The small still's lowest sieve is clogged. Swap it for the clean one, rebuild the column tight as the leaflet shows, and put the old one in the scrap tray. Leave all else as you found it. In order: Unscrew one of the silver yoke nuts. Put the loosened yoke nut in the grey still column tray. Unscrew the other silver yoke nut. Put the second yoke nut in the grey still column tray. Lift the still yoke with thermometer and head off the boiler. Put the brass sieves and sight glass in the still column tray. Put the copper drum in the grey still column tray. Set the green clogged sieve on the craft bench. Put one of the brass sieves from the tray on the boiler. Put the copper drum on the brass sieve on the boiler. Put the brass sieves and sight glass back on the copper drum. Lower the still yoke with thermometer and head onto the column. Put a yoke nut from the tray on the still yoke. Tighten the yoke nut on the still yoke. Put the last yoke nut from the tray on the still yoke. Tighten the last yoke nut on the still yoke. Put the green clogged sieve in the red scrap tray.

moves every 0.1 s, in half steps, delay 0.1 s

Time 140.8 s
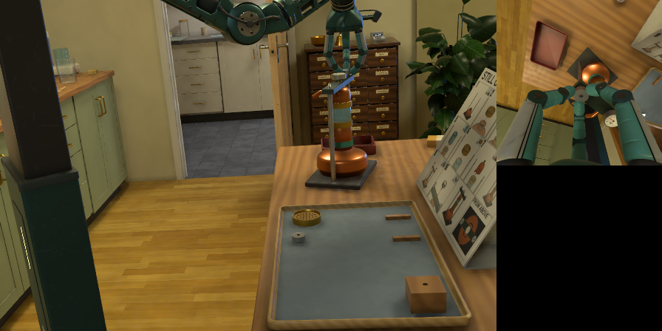C518 R558555612500600500493500400020t500484652i518511653m485509652e497518575

R502498501502428501500t500511495i484491492m515492492
R502498501500426500500t500512495i482490491m517491491
R502498501500428500500t500512494m517491490
R503500503500438500500
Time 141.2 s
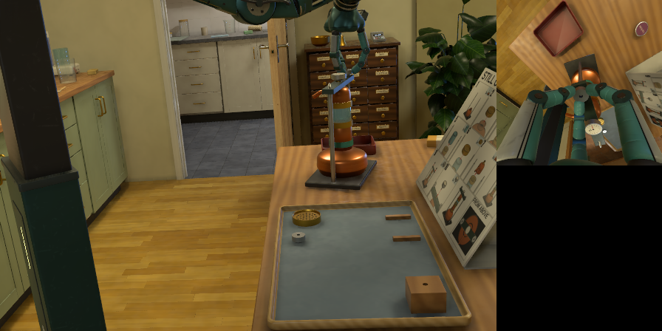C518 R558555612500600500549500413020t500484652i518510652m485509652e503506576

R503500503500454500500m517491490
R501498503500472500500
hold
hold
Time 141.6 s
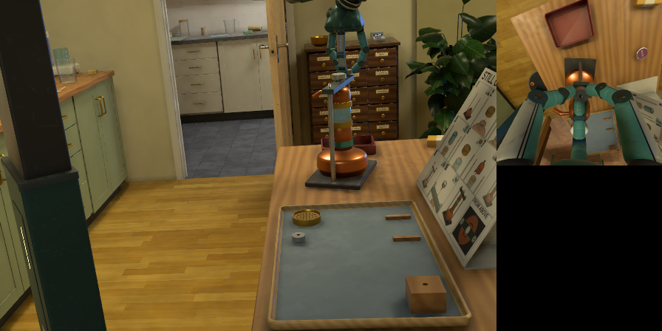C518 R558555612500600501563501422020t500484652i518510652m485509652e506496577

Rt500510496i486492493m515492492
Rt500504498i494497497m507497497
Rt500499500i501500500m499500500
hold
Rt500498500i501501500m499501500
Rt500498500i502501500m499501500
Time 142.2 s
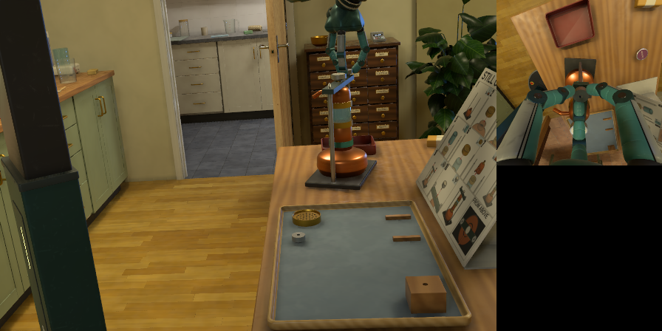C518 R558555612500600501563501422024t500483652i519511653m482510653e506496578

Rt500495500i504502500m497502499
Rt500493500m496503499
Ri502501500m496503499
Rm498501500
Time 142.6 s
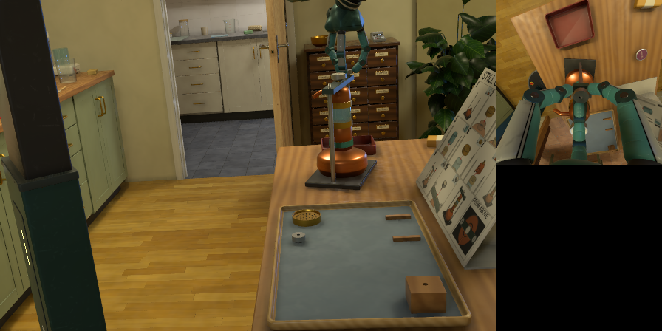C518 R558555613500600501563501422034t500476652i523513653m478513652e506496578

R500500500500502500500
R500500500500518500500
R500502500500540500500
R500502500500570500500
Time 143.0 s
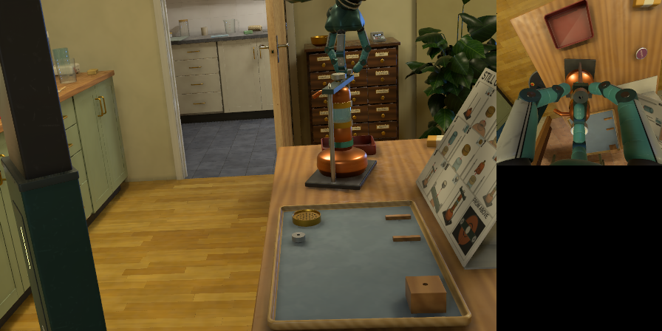C518 R558555613500600501556501417035t500475652i523513653m477513652e505502577

R500500500500594500500
R498500499500606500500
R498500499500608500500
R499500502500610500500
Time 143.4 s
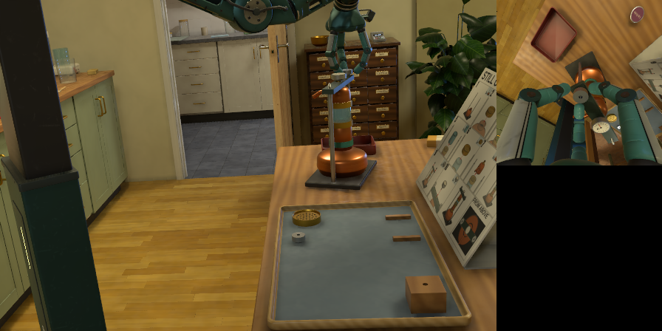C518 R558555612500600500492500400035t500475652i523513653m478513652e496519575

R499500502500610500500
R499500502500592500500
R499500502500570500500
R499500502498540499500
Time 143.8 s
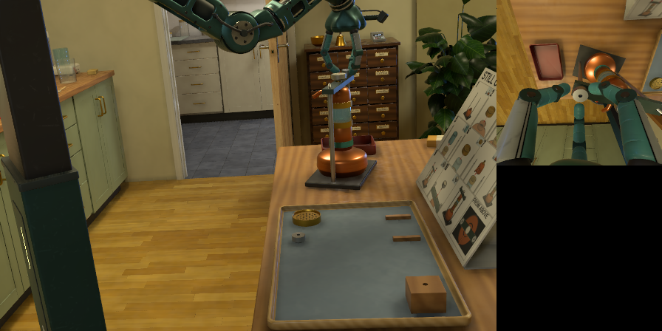C518 R558555613500600501429500429035t500475652i523513653m478513652e490525577

R500500500498516499500
hold
hold
Rt500501500i498499500m501499500
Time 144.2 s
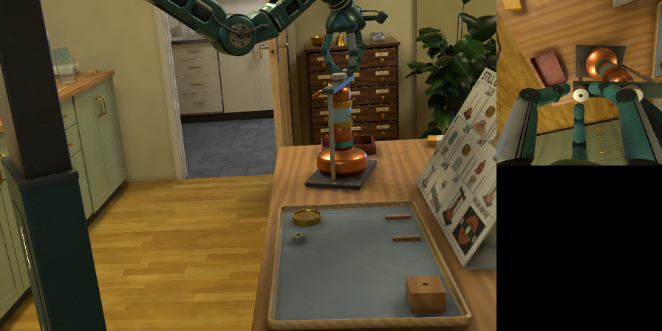C518 R558555613500600500421500439035t500475652i523513653m478513652e489525578

Rt500504500i495497499m504498500
Ri495497500
Rt500504500i495497500m504498500
Rt500504500i500500499m504498500
Rt500504500i501500499m504498500
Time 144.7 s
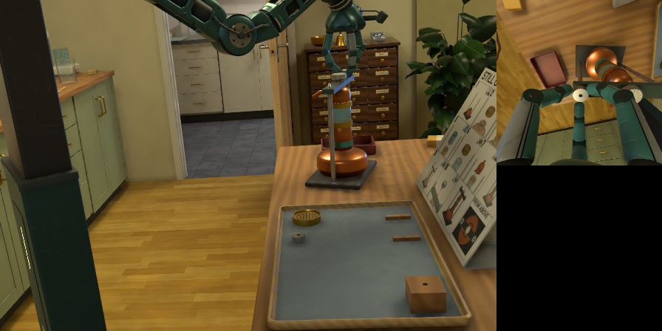C518 R558555613500600500421500439026t500479652i519511653m481511652e489525578

Rt500504500m504498500
Rt500499500m504497500
Rt500503499i496498499m504498498
Rt500507497i490494496m509495495
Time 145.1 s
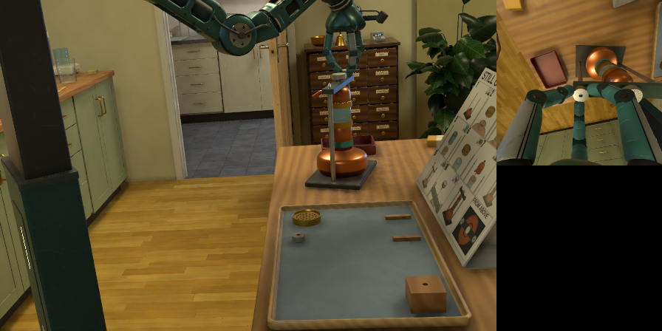C518 R558555613500600500421500439022t500482652i520511652m485509653e489525578

Rt500509496i488493495m511494494
R500500500500488500500m511494494
R500500500500472500500
R500500500500454500500
R500498500500438500500
